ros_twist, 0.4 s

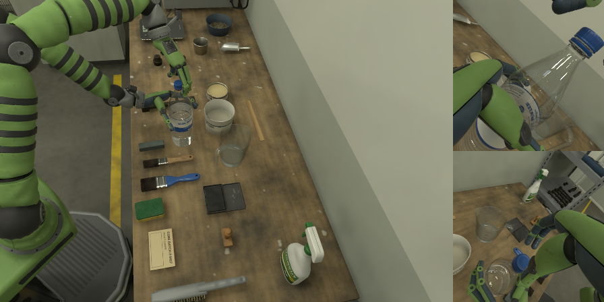R 642 -281 318, 1 0 -100, -35 -94 0, 80, tips 15 -6 144, 23 89 143, 6 88 143. L 633 -308 174, 3 -94 -34, -100 -3 0, 118, tips 16 28 141, 23 -111 144, 6 -111 144. Camera 88 -789 1002, 51 26 -82, 56 -83 8

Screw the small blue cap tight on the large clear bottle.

right_twist: {linear: {x: -0.009, y: 0.002, z: 0.054}, angular: {x: 0.00, y: 0.00, z: -0.02}}
right_gripper: {position: 0.080}
right_thumb: {thumb_x: 0.000, thumb_y: 0.000, thumb_z: 0.000}
right_index: {index_x: 0.000, index_y: 0.000, index_z: 0.000}
right_middle: {middle_x: 0.000, middle_y: 0.000, middle_z: 0.000}
left_twist: {linear: {x: 0.000, y: 0.010, z: 0.002}, angular: {x: 0.00, y: 0.00, z: 0.00}}
left_gripper: {position: 0.118}
left_thumb: {thumb_x: 0.000, thumb_y: 0.000, thumb_z: 0.000}
left_index: {index_x: 0.000, index_y: 0.000, index_z: 0.000}
left_middle: {middle_x: 0.000, middle_y: 0.000, middle_z: 0.000}
